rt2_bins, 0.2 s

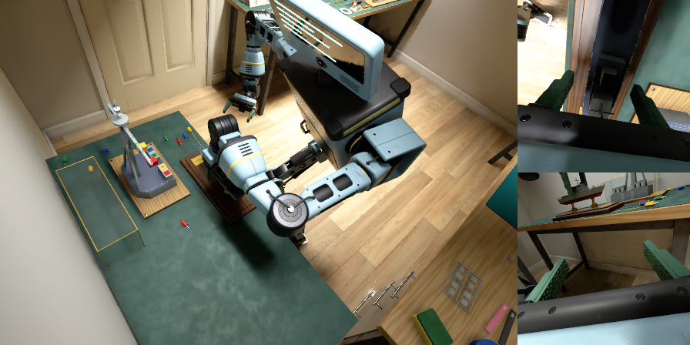R 259 -346 -19, 68 73 0, 73 -68 1, 108. L 473 3 89, 0 0 -100, 96 26 0, 82. Base. Camera 710 538 889, -36 -48 -80, -90 40 17

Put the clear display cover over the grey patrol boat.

0 128 128 128 128 128 128 4 128 128 150 128 128 128 50 128 128 128
